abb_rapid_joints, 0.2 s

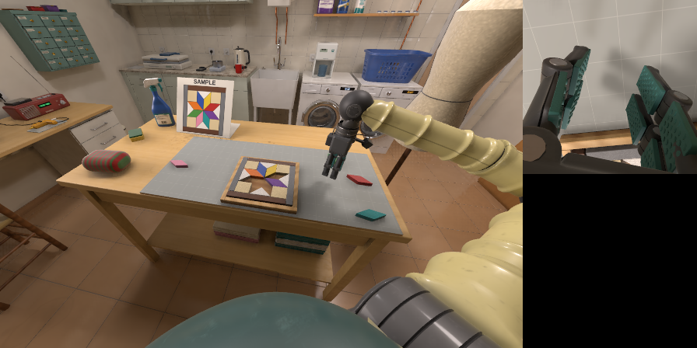R joints 161 89 35 128 -78 -102 7, 491 -467 948, 0 2 -100, -54 84 1, 48. Torso joints 506. Base. Head -22 41. Camera 128 -33 1362, 70 -28 -66, -38 -93 0
MoveAbsJ [161.0,89.1,35.3,128.2,-78.5,-101.6,6.9], vmax, fine, tool0;
g_MoveTo 47.5;
Set_torso [505.9];
Set_base [0.0,0.0,0.0];
Set_head [-22.2,41.3];

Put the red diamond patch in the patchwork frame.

MoveAbsJ [157.8,96.1,42.5,126.0,-82.3,-110.0,1.1], vmax, fine, tool0;
Set_torso [503.4];
Set_base [0.2,0.0,0.0];
